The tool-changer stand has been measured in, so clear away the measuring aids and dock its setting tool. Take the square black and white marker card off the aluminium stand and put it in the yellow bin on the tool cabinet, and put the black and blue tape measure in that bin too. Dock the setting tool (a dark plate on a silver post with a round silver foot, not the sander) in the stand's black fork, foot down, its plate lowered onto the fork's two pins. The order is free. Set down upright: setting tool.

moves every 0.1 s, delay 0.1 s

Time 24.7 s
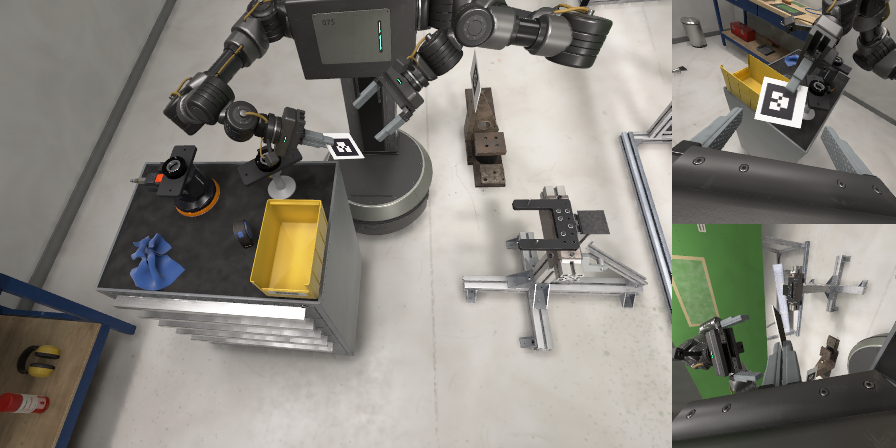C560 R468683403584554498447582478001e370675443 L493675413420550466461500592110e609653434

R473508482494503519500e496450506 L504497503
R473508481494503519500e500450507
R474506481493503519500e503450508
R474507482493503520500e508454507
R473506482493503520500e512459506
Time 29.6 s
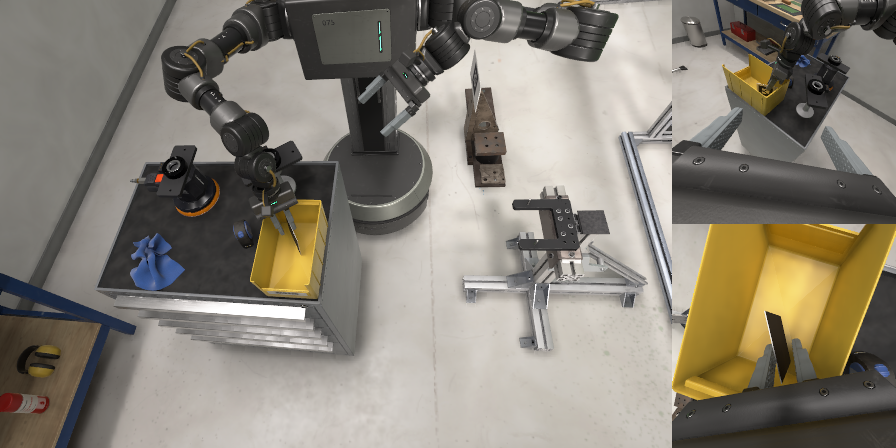C560 R432726371513594469408499460023e386647439 L494674414420550466461500592110e610653435

hold
R499490502
R498478504
R498466506
R498461506e501474510
R499462504
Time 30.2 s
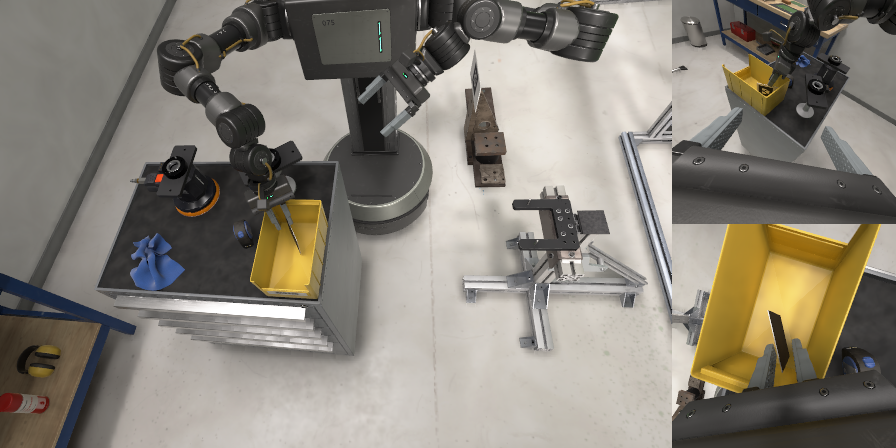C560 R431714372513594469408499460023e386639443 L494674414420550466461500592110e610653435

R499468502
R500480500
hold
hold
hold
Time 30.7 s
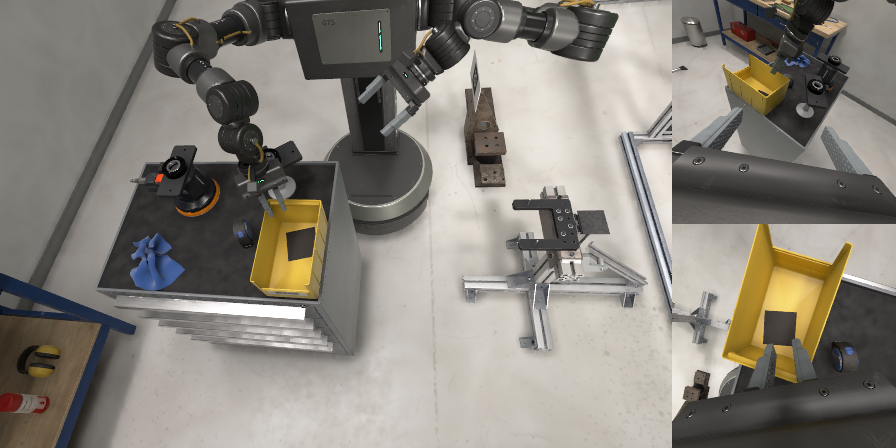C560 R431705373513594469408499460023e387634445 L494674414420550466461500592110e610653435

R488499503501501500540
R476498505502502501500
R464497507503504501500
R458498508504504501500
R452498508504505501500
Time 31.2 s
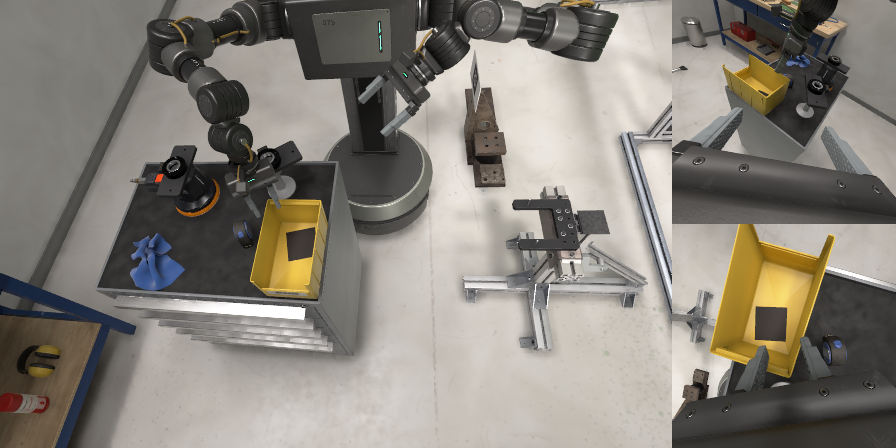C560 R420704375511595472407499463059e380633448 L494674414420550466461500592110e610653435

R451499509504505501500
R456504507504505501500
R463512506504504501500
R475521503
R484527500501502501500
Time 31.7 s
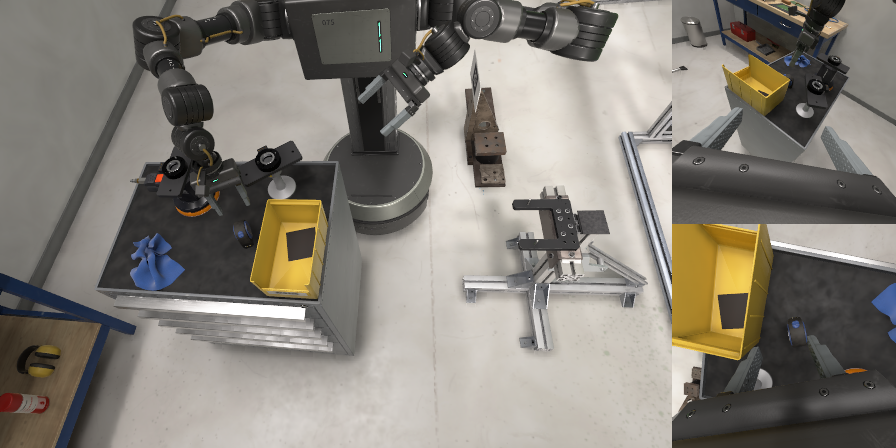C560 R398709379508597478404501471063e371636452 L494674414420550466461500592110e610653435

R492530499501501501500
R497527499e498511496
R500517499
hold
hold
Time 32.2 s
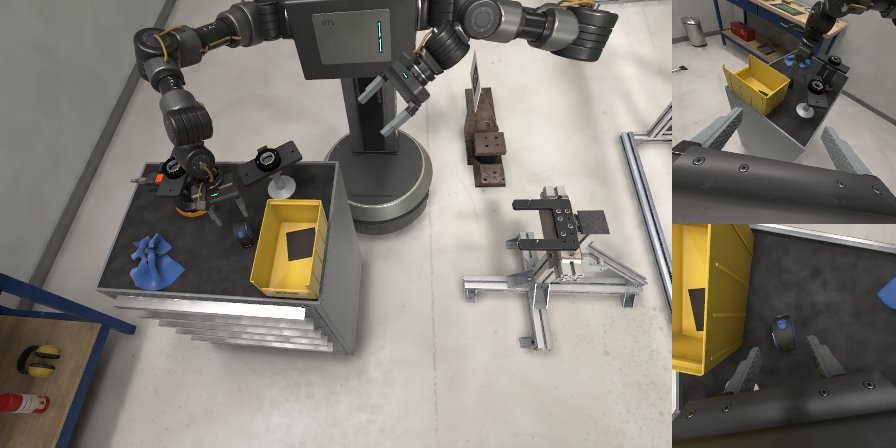C560 R396719379506598479404500472063e370641451 L494674414420550466461500592110e610653435

hold
R500507500
R500515499
R500520499
R500521498
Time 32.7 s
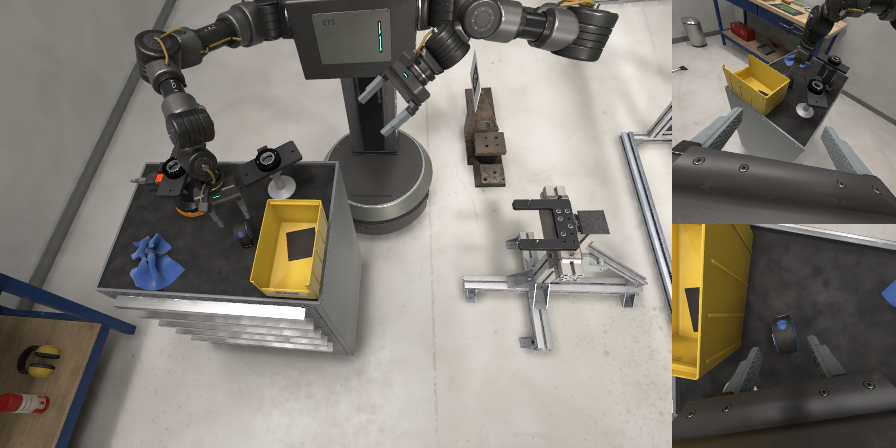C560 R396724378506598479404500472063e370644450 L494674414420550466461500592110e610653435

R500522499
R500521499
R501517499
R501513499
hold
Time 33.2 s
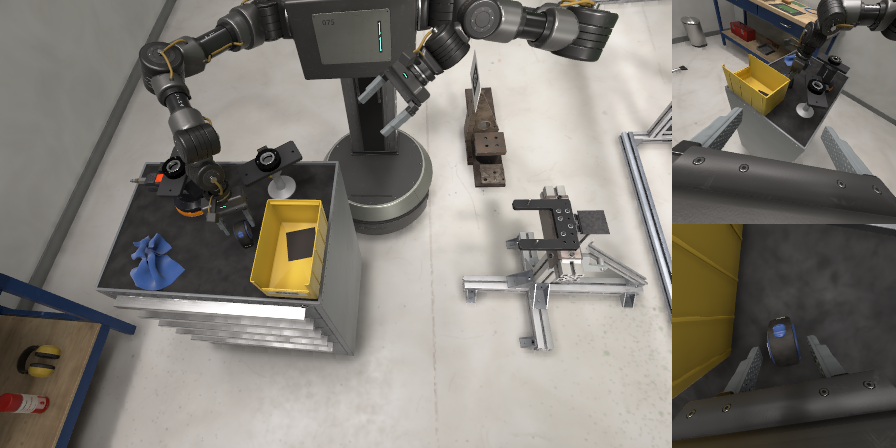C560 R396734378506598479404500472063e369650448 L494674414420550466461500592110e610653435

R500502500
hold
R500500500500499500460
R500500500500499500460
R500500500500500500460
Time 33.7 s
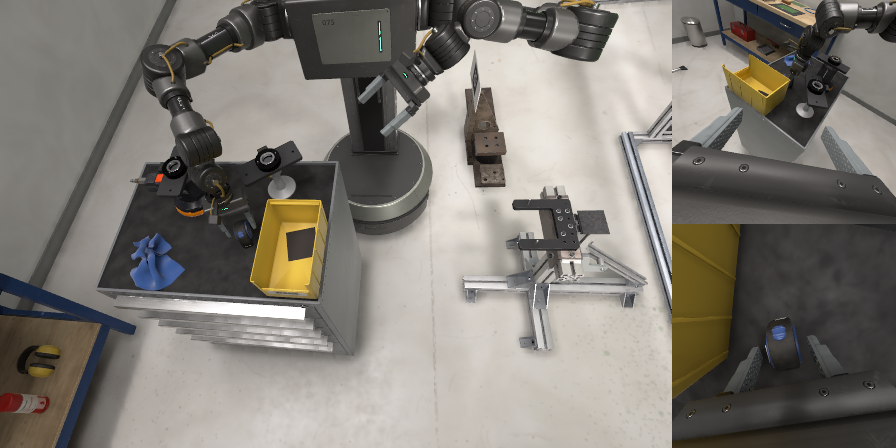C560 R396735378507597479404500471054e369650448 L494674414420550466461500592110e610653435

R500500500500500500460
R500500500500500500460
hold
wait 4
R500487501500499500500
R500473502499497500500
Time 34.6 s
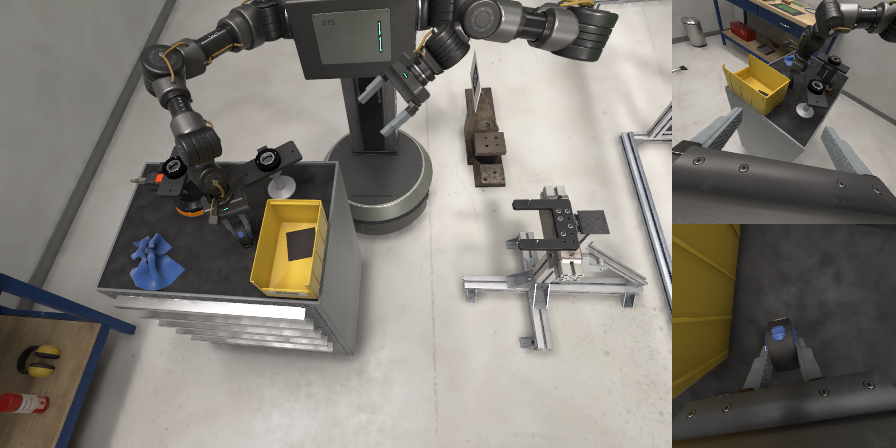C560 R396732378507597479405500470032e369650448 L494674414420550466461500592110e610653435

R500458503499495500500
R500452505499495500500
R500446504499494499500
R502447503499494499500
R508453497499493500500
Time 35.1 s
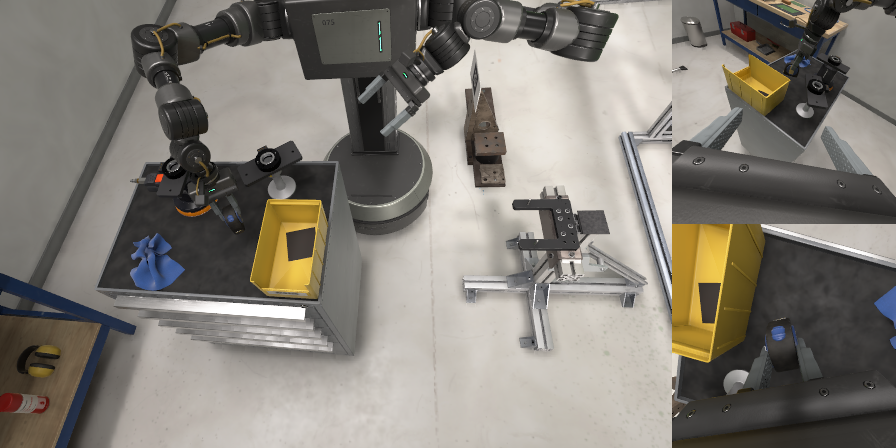C560 R396707379510597478408501460032e369637454 L494674414420550466461500592110e610653435

R516462491499492500500
R527474483499491500500
R536484477499490499500
R542490472499490499500
R545493470498490499500
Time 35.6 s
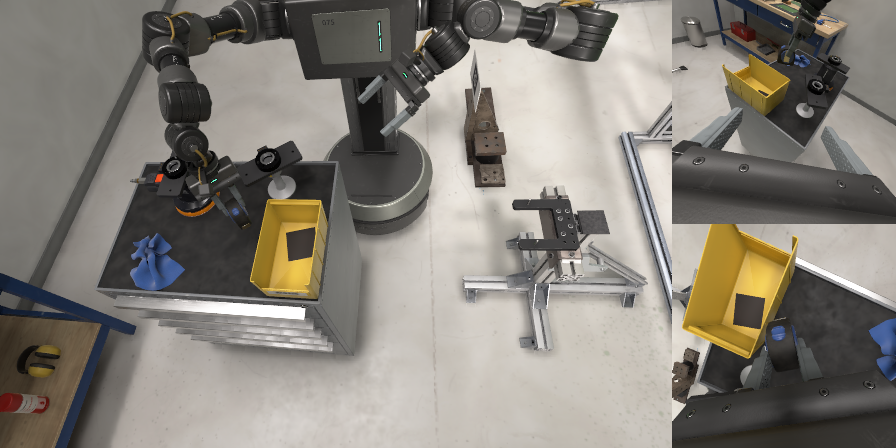C560 R410697370515597479415501447032e387631446 L494674414420550466461500592110e610653435

R546494469498489499500
R545496470498489499500
R541499472498491500500e561513483
R535503476498493500500
R527506482499494500500
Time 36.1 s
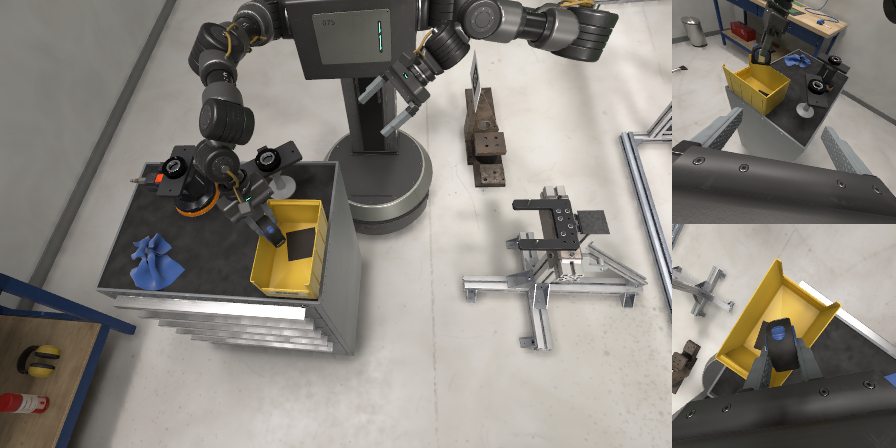C560 R432696355519596479426500433032e417637436 L495674414420550466461500592110e610653435

R517510488499496500500
R508507493
R502502497499499499500
hold
hold
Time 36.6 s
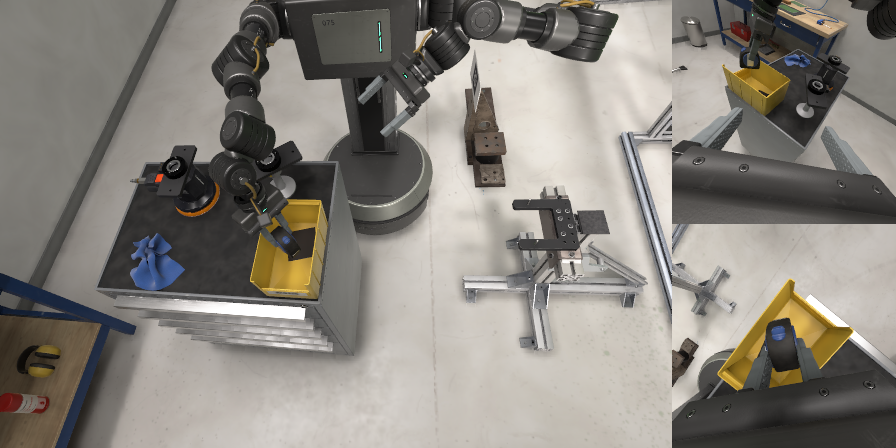C560 R437699351521596479429500430032e423642433 L494674414420550466461500592110e610653435

R501512500500501500500
R501525498
R501539497
R502544496
R503547497
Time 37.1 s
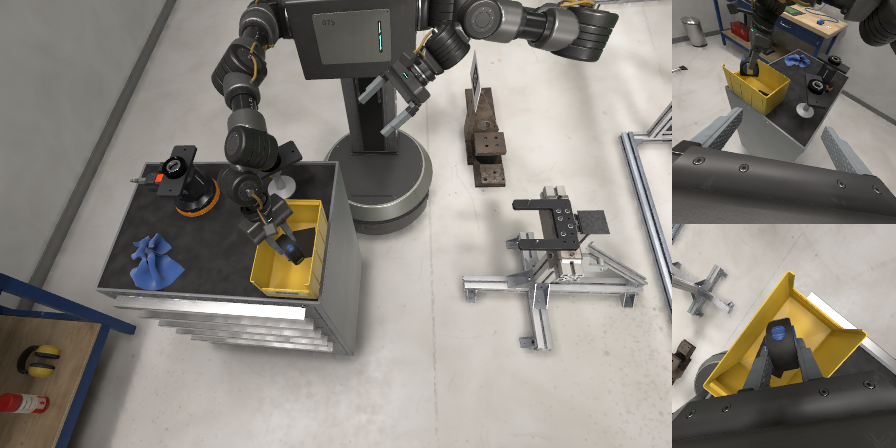C560 R438714350520596479428500430032e421649431 L494674414420550466461500592110e610653435

R504543497
R503535498
R503528498
R501518499
R501512500500500500514
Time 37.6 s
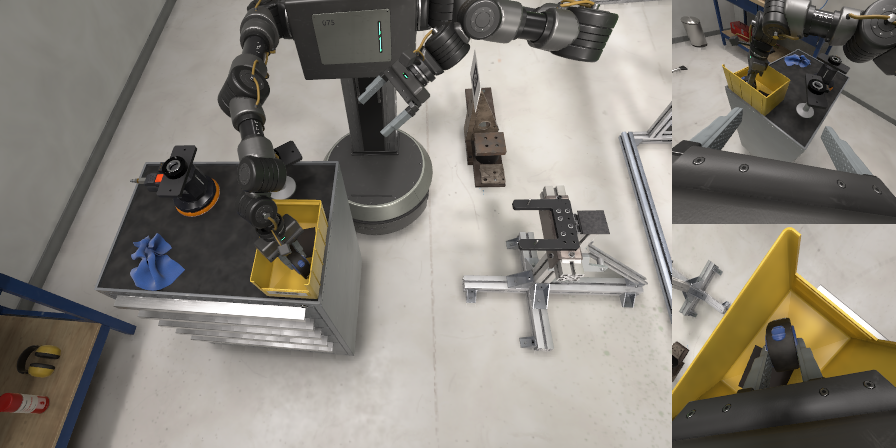C560 R439732349520596479428500430032e420660429 L494674414420550466461500592110e610653435

R500504500
hold
R500500500
hold
hold
hold
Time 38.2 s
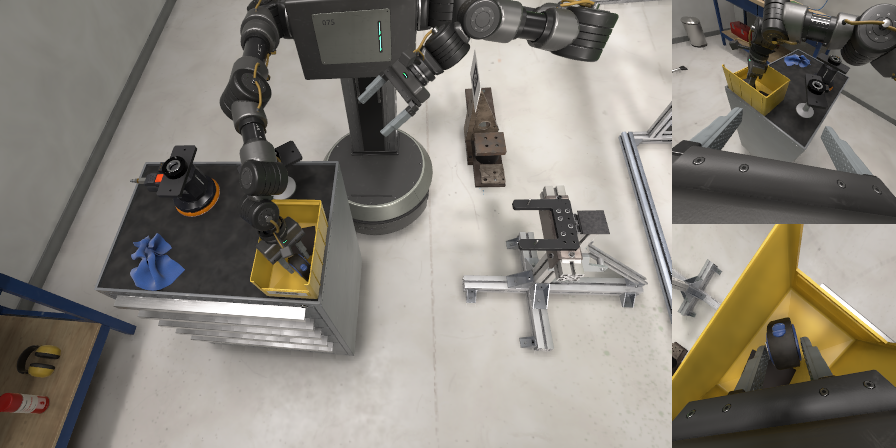C560 R439733348520596479428500430046e420660429 L494674414420550466461500592110e610653435

R499489501
R498478502
R497467503e499481503
R498463504e501479504
R497460503e503478505
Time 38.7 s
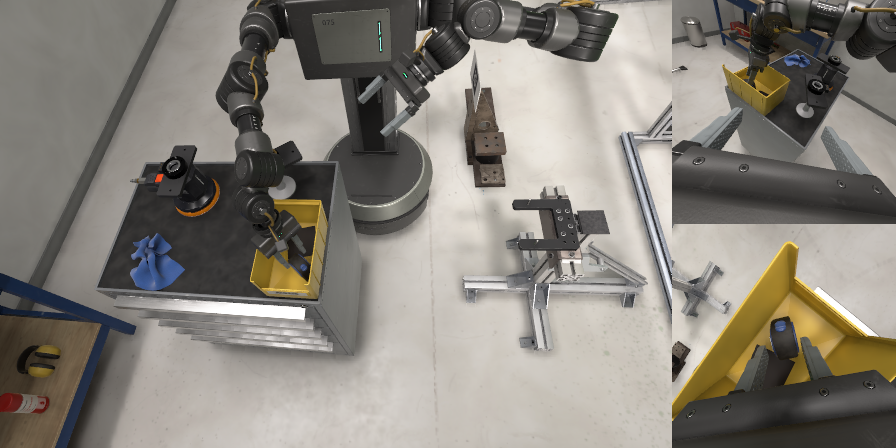C560 R438721349521596479428500430046e420653430 L494674414420550466461500592110e610653435

R497462503e505480505
R498466503e506482505
R498472503e505486504
R498485502
hold
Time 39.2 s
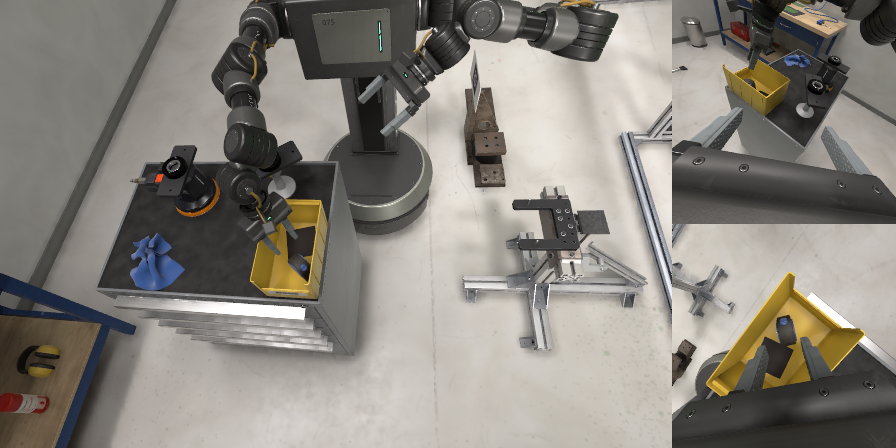C560 R437706351520596479428500430046e422645432 L495674414420550466461500592110e610653435

R500500500
hold
R498499501499501500500 L498500500500501500484
R489498505498504499500 L488501500500504498500
R478494510496508498500 L476502499500508496500
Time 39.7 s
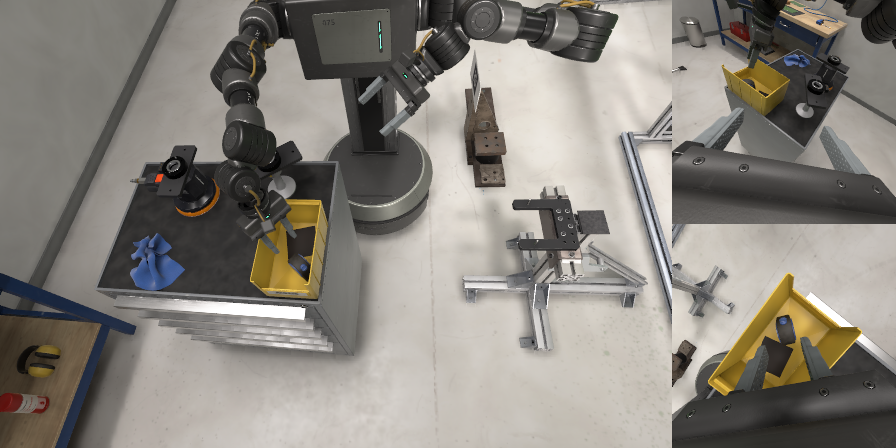C560 R435705352520595477426499433046e418643433 L492674414420551469465500594094e608653434

R467490516494512498500 L463504499500513494500
R460486520492515498500 L455505498500516493500e459492476
R457484523491516497500 L452505498499517492500
R456483523490517497500 L452504498499518492500
R455485524491517497500 L452505499500518492500
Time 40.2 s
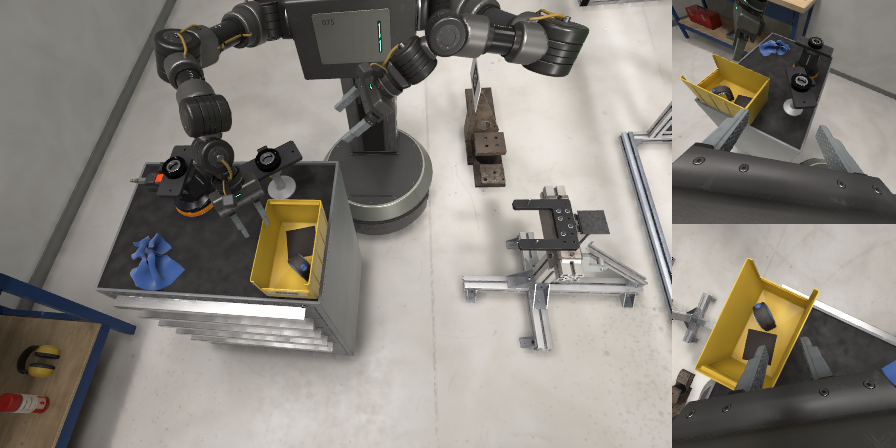C560 R416699361515590459411494454046e380637446 L471676413421561490491504599094e586649422

R455486524491517498500 L451505498500518492500
R455486523491517498500 L452505498500518492500
R455485523491517497500 L452504498499518492500
R454485524492518497500 L453505497499518492500
R454485525491518497500 L453506498499518492500
